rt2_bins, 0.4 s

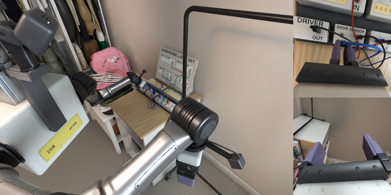R 603 13 496, 0 0 -100, 0 -100 0, 94. L 75 787 114, 28 50 -82, 87 -48 0, 12. Base. Camera 639 -239 937, -38 68 -63, 91 40 -12

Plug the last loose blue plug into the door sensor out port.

0 128 128 128 128 128 128 0 129 128 106 128 128 128 255 128 128 128
